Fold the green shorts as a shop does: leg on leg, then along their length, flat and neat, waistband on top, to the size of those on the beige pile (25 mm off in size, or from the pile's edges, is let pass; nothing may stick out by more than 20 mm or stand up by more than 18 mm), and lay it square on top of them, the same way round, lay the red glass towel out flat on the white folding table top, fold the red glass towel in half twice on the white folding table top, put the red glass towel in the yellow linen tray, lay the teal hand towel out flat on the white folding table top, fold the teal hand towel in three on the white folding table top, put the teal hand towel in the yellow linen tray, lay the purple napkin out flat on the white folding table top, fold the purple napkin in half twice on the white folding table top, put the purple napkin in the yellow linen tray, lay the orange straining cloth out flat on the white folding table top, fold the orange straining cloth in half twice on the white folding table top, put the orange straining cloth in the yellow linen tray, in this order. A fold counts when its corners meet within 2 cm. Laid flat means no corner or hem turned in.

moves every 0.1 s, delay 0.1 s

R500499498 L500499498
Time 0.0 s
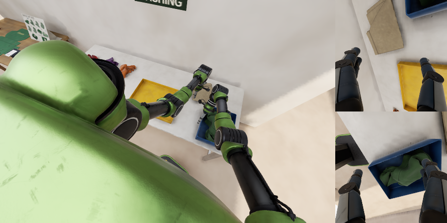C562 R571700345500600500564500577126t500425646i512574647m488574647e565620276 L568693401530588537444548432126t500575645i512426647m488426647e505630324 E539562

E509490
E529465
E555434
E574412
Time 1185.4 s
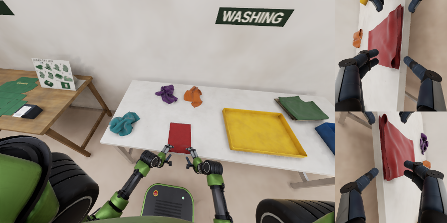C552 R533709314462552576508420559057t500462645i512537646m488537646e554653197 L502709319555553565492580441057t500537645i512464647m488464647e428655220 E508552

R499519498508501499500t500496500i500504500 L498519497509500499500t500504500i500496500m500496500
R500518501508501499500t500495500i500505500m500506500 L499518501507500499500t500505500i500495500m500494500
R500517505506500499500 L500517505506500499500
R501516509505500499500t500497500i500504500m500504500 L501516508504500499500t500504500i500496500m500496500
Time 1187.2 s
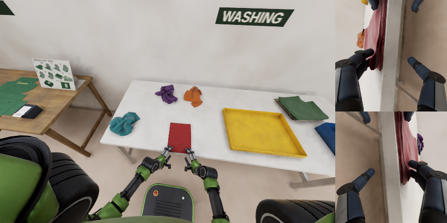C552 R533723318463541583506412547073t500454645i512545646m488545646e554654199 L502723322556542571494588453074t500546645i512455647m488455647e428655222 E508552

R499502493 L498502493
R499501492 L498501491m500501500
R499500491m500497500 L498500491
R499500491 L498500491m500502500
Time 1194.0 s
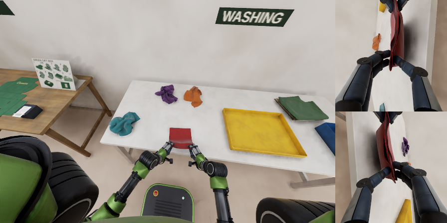C552 R536692321463536586506409540003t500492646i512510648m488513647e552652194 L504692325556536574495591460002t500512646i512493647m488492648e425654219 E508552

R508471516504500499500 L509470516504500499500
R508471516504500499500 L509470516504500499500
R508471517504500500500 L509470517504500499500
R509471517504500500500 L508471518504500499500
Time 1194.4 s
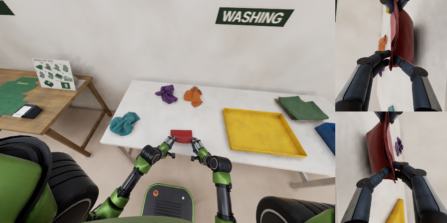C552 R539682326464532587505407536003t500492646i512510648m488513647e551654198 L507681330557532576495593464002t500512646i512493647m488492648e428656224 E508552

R509471519504500500500 L509471519504500499500
R509471519504500499500 L509472519504500500500
R509472520504500499500 L509473519504500500500
R509472521504500499500 L509474520504500500500
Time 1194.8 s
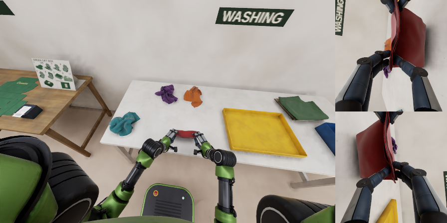C552 R542672333464528589504405532003t500492646i512510648m488513647e550656205 L510671337557528577496595468002t500511646i512492647m488492648e432658230 E508552

R509474522504500500500 L509474521504500499500
R509474522504500500500 L509474522504500499500
R510475523504500500500 L509475522504500499500
R509475523504500499500 L509475523504500500500
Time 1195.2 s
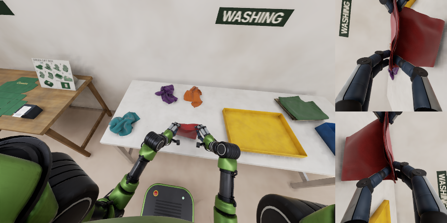C552 R545662340464524590504404527003t500492646i512510648m488513647e551659215 L514662345557524578496596473002t500511646i512492647m488492648e438660237 E508552

R509476524504500499500 L509476523504500500500
R509477524504500499500 L509476524504500500500
R510477525504500500500 L509478525504500499500
R510478525504501500500 L510478525504500499500
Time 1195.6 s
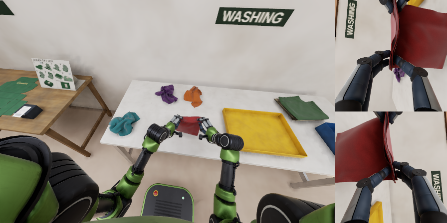C552 R548654349464520591503403523003t500492646i512510648m488513647e553660225 L517654353557521579496597477002t500511646i512492647m488492648e444661246 E508552

R510479526504501499500 L510479525504500499500
R509480526504500499500 L509479526504500500500
R509481527504500499500 L508481527504500500500
R509482528504500499500 L508482528504500500500
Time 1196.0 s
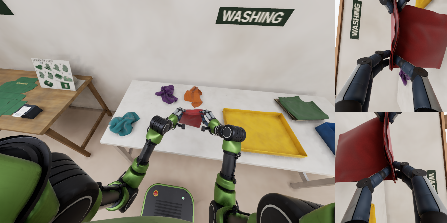C552 R552647358464516592503402519003t500492646i512510648m488513647e555661236 L520646362558516580497598482002t500511646i512492647m488491648e449661255 E508552

R509483529504500499500 L508483529503500499500
R509484529504500500500 L509484530503500499500
R508485530503500500500 L508485531503500499500
R508486530503500500500 L507487531503500500500
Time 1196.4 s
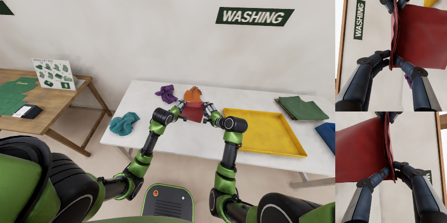C552 R555641369464512592502401514003t500492646i512511648m488513647e558660247 L523640373558513581498599486002t500511646i512492647m488491648e454659265 E508552

R508487531 L507487531503500500500
R508489531502501499500 L507488531
R507490531502501499500 L507488531502500499500
R506491531503500499500 L506489532502500499500
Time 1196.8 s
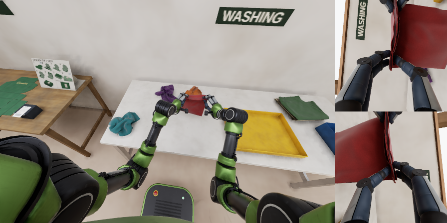C552 R558636380464510593502401511003t500492646i512511648m488513647e560658258 L526636384558510581498599489002t500511646i512492647m488491648e459656274 E508552

R506491532503500500500 L506490532503500500500
R506491532 L506492532
R505493527502500500500 L505494527502499500500
R503494521 L503495520
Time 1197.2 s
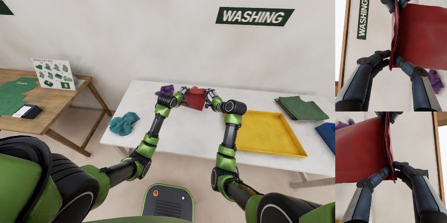C552 R560634392464507593502400509003t500492646i512511648m488513647e563654268 L528633396558508581498600492002t500511646i512492648m488491648e462652283 E508552

R502496511 L501497511501500500500
R500498504
hold
hold
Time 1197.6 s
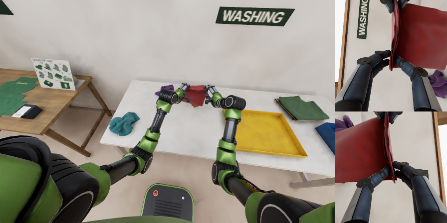C552 R564631399465506594502400507003t500492646i512511648m488513647e564650274 L532630403559507580498600493002t500511646i512492648m488491648e465648290 E508552

hold
hold
hold
R499498498 L499498498
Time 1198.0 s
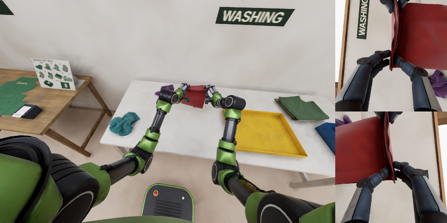C552 R561632397464506593502400507003t500492646i512511648m488513647e564652272 L529632401558507581498600493002t500511646i512492648m488491648e464650287 E508552

hold
hold
hold
hold
